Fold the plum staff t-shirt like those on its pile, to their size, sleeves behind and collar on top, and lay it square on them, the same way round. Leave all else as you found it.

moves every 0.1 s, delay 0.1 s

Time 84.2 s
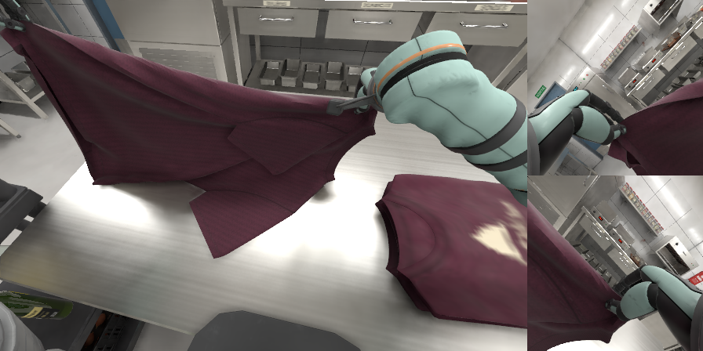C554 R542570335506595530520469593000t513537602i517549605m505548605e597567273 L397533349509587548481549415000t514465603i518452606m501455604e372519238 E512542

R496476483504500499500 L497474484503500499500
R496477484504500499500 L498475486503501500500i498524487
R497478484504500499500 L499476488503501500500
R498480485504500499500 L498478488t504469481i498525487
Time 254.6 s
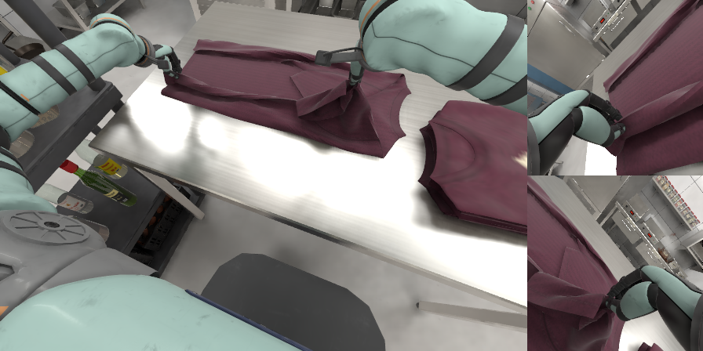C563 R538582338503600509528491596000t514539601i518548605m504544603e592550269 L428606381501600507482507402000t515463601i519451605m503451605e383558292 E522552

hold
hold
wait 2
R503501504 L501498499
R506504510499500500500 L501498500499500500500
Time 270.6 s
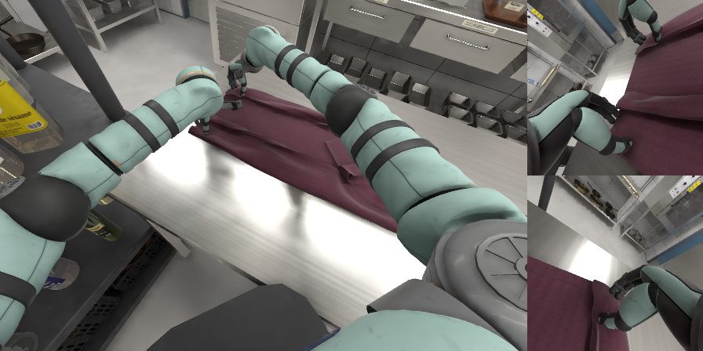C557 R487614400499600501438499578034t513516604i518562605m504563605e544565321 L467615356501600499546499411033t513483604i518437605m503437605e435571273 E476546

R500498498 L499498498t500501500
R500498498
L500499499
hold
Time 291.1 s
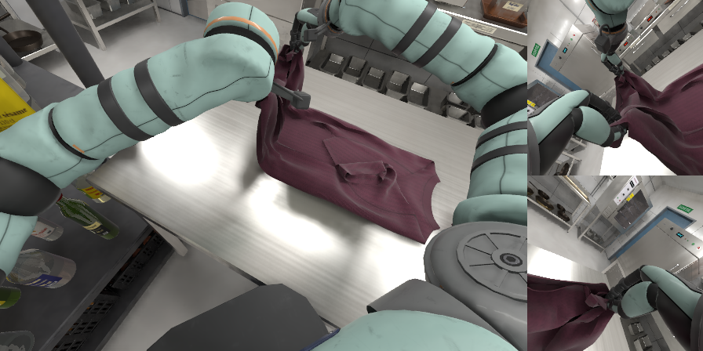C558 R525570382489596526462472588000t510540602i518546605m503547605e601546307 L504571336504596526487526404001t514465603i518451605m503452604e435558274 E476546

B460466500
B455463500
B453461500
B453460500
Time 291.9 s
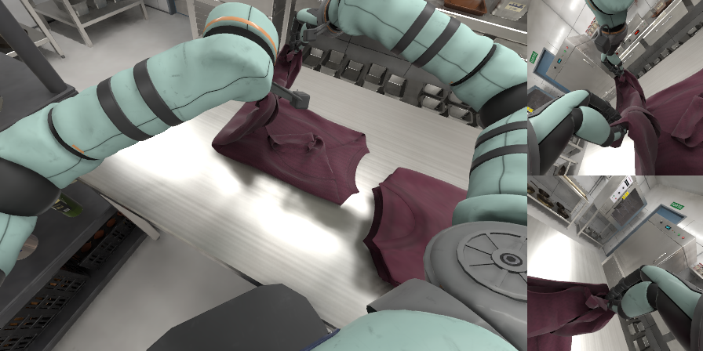C557 R524569382488596526463471588000t510540602i518546605m503547605e597547309 L503571337503596526487527404001t514465603i518451605m503452604e431558276 E476546

B482485500
B492493500
hold
hold
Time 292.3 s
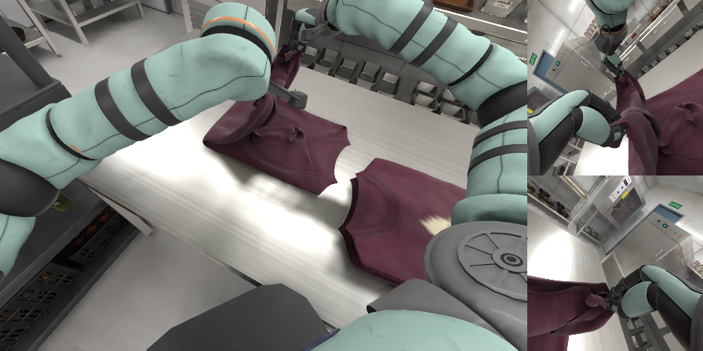C557 R523569383488596526463471588000t510540602i518546605m503547605e596547310 L502571337503596526487527404001t514465603i518451605m503452604e430559276 E476546

hold
hold
hold
hold
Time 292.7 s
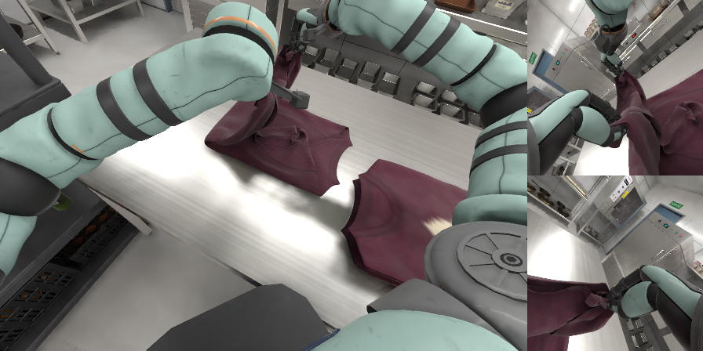C557 R524570382488596526462472588000t510540602i518546605m503547605e599547308 L504571337503596526487526404001t514465603i518451605m503452604e433558275 E476546

hold
hold
hold
hold
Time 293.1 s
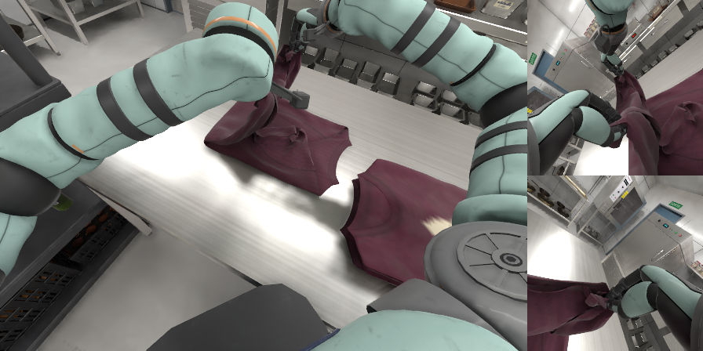C557 R524570382488596526462472588000t510540602i518546605m503547605e598547308 L503571337503596526487526404001t514465603i518451605m503452604e432558275 E476546

hold
hold
R504503496 L504503496
R509507493 L509508493501499500500
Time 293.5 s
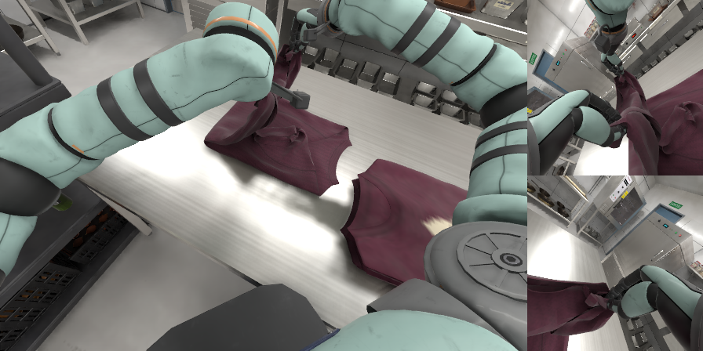C557 R524569382488596526463471588000t510540602i518546605m503547605e598547308 L504571337503596526487527404001t514465603i518451605m503452604e432558276 E476546

R514509491501501500500 L513510491502499500500
R516511491 L515512490
R517513490501501500500 L517514489502499500500
R517515489501501500500 L517515489502498500500
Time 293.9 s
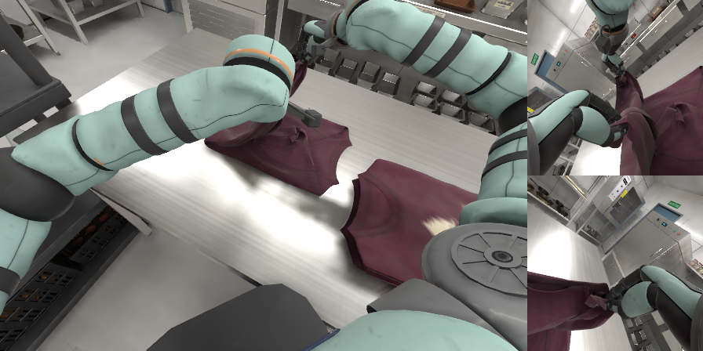C557 R530574379488596527463471588000t510540602i518546605m503547605e604546303 L509576334503596528488528405001t514465603i518451605m503452604e436561276 E476546

R517516488501501500500 L517517488502498499500
R518517488501501500500 L517518488502499499500
R519518488501501500500 L517519488503499500500
R519519488501501501500 L518520488503499500500e513509498
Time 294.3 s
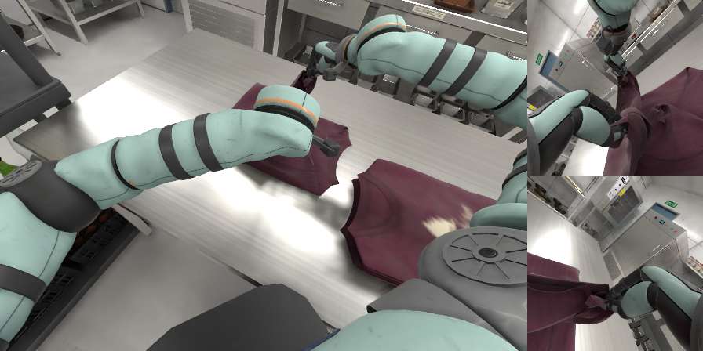C557 R538582375489595529465469588000t510540602i518546605m503546605e610543296 L517584329503595531491531405001t514465603i518451605m503452604e442567275 E476546

R519519488502502501500 L519520488503499500500e512499500
R518519489 L518519489504499500500e512490502
R517519490502501500500 L517519489504499499500e513489502
R516519490502501500500 L516518489503499499500e514492501
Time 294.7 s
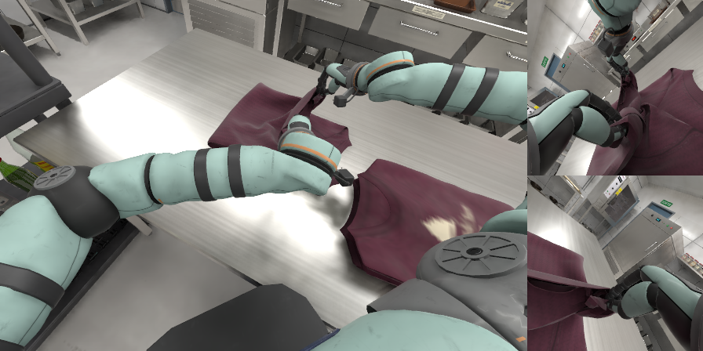C557 R546592371488594532467466588000t510540602i517546605m503546605e615539290 L525594325502593536492536407001t514465603i518451605m503452604e447567275 E476546

R513518490502501501500 L513517490503499500500e515493501
R512516491502501501500 L511516491503499500500e514493501
R511514492 L509514493502499499500e513492500
R509511493501501500500 L507511495502499499500e512491500
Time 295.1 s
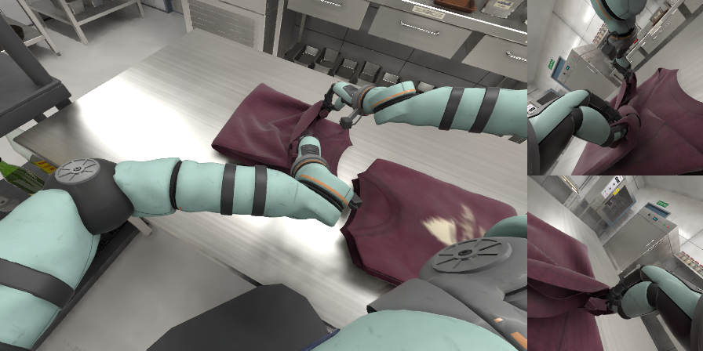C557 R553600367487593535468463587000t510540602i517546605m503546605e617538286 L532602322502591541494541409001t514465603i518451605m503452604e454564275 E476546

R505505495 L504506496e508494500
hold
R499498499
hold
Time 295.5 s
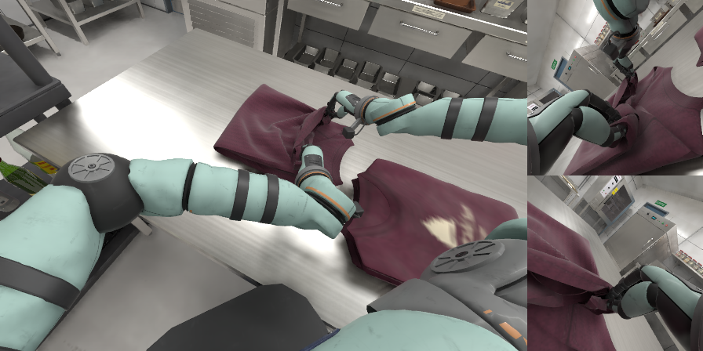C557 R555604366488593536469462587000t510540602i517546605m503546605e617538286 L534606321502590543495543410001t514465603i518451605m503452604e456561275 E476546

L500498498
hold
hold
R498501500501500500500 L496501499
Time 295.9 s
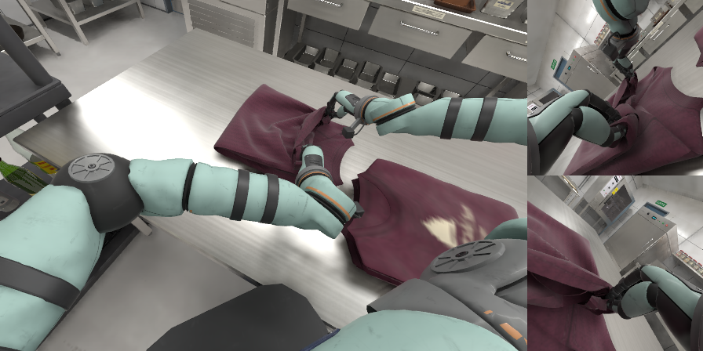C557 R555604366488593536469462587000t510540602i517546605m503546605e617538286 L534606321502591542495542410001t514465603i518451605m503452604e457562275 E476546

R497504501 L492504498
R497506501 L490504498
R497505501i499488495 L491503498t501487495
R498502500t503505498i500493497m501498499 L495502497t501492497i500508497m500503499
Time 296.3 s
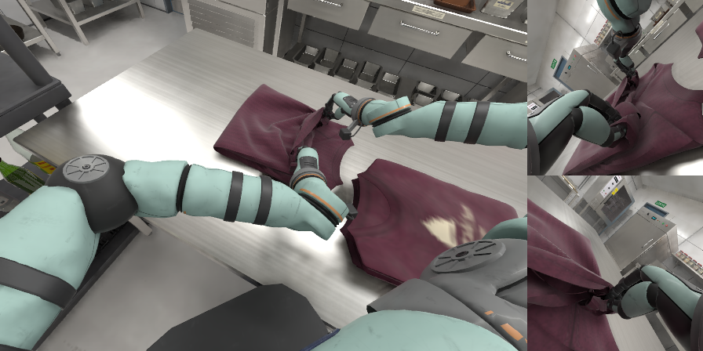C557 R554606367488592536469462587000t510540602i517546605m503546605e617542286 L531608320502591542495542410001t514465603i518451605m503452604e454563275 E476546

Rt503492501i500503499m501505500 Lt500501500i500502499m500499500
Rt502484502i500510500m501509500 Lt499507501i500497500m500496500
Rt502482503i499511500m500509500 L500498498t499508501m500496500
Rt501486502 Lt499508502i500496501
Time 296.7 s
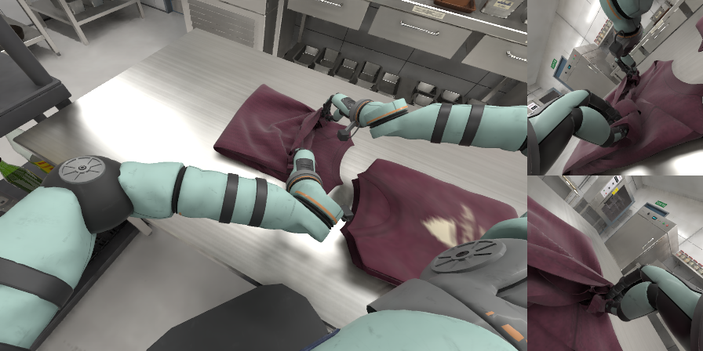C557 R554607367488592536469462587004t512534603i518549605m504551605e617543287 L530609320502591542495543410005t513468603i518451605m503450605e453563275 E476546

Rt500494500i500504500 Lt500504501i500498500
Rt500499500i500501500 Lt500501500
Rt500499500i500502500m500501500 Lt500502500i500497500m500497500
Rt500493500i500507500m500507500 L500497498t500507500i500493500m500493500
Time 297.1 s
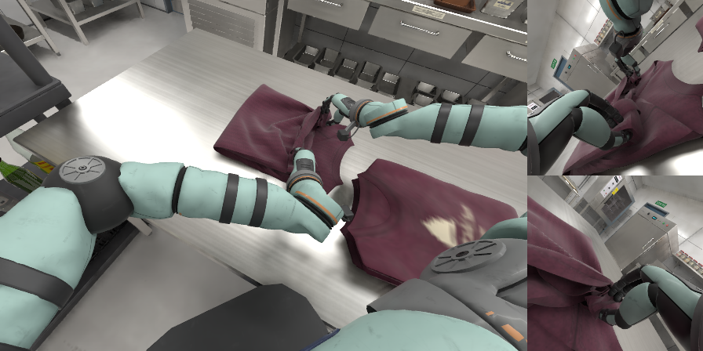C557 R554607367488592536469462587023t513521604i518557605m503557605e617543287 L530609320502591542495542410014t513474604i518447605m503447605e453563275 E476546

R500496498t500498500i500503500m500502500 L500496498t500503500i500497500m500497500
R502493497t500493500i500506500m500506500 L502494497t500507500i500494500m500493500
R504490496t500498500i500502500m500502500 L504491496t500503500i500498500m500498500
R505486496t500493500i500507500m500507500 L504487496t500508500i500493500m500493500e506486502
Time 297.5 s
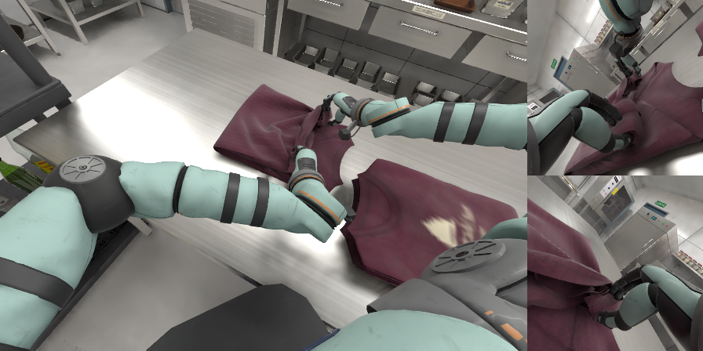C557 R554605367488592536469462587034t512516605i518563605m503562605e617542286 L531607319502591542495542410026t513480604i518441605m503441605e454563275 E476546

R505483496t500489500i500511500m500511500 L504484497t500502500i500498500m500498500e507476503
R503479497497499500500 L503480498497498501500t500507500i500493500m500493500e509473502
R499477499495497499500t500499500i500499500m501500500 L501478500494495501500t500502500i500498500m500498500e510472501
R492479502496496498500t500498500i500501500m500502500 L496480503494494500500t500507500i500493500m500493500e506474501
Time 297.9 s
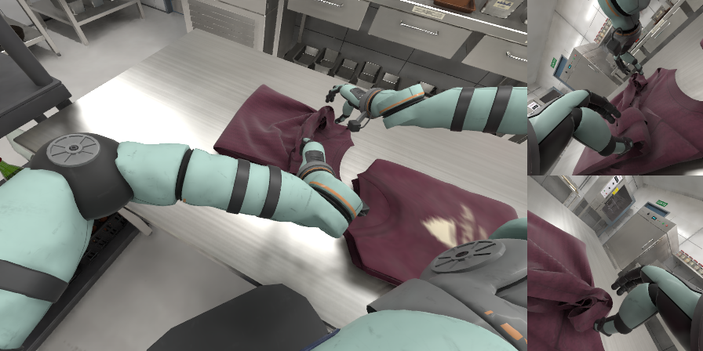C557 R556598366487593534468464588054t512506605i518573605m503573605e616533285 L532600319500592540497540408037t512486604i518436605m503435605e456555276 E476546

R487484505497495498500 L491483507495495500500t500502500i500498500m500498500e500480501
R484485506496495498500 L488484510495494499500t500505500i500495500m500496500e497483501
R481485506495494498500m500501500 L486485511494494499500t500502500i500498500m500499500e495484500
R478487507495493498500 L483487511493493500500t500503500i500497500m500497500e495485500
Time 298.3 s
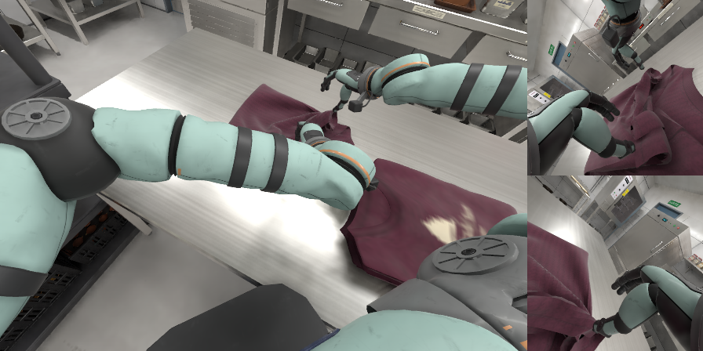C557 R550591368488596527461471587055t512506605i518573605m503573605e616533286 L529593322498595531506532405046t512490604i518431605m503431605e457544277 E476546

R476490507495493497500m500499500 L482489512493492499500e496483499
R474495508495493497500 L480493514493492499500e494490500
R472497509495493497500 L478495515492492498500e492497501
R471498510495493496500 L476498515492491497500
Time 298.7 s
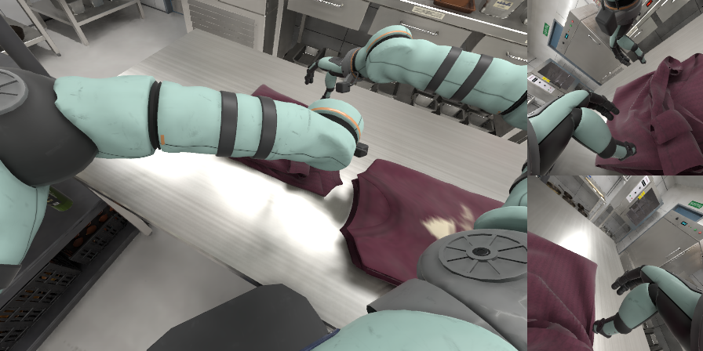C557 R539589372490598517450480584055t512506605i518573605m503573605e612543295 L520590328496598520517520404050t512492604i518429605m503429605e454538277 E476546

R471496510495493495500i500499500 L477499515493491497500t500501500
R471497510495493495500t500501500 L477499515493491498500
R471498509495494496500 L477499514493492498500
R471500509495494496500 L476500514493492498500
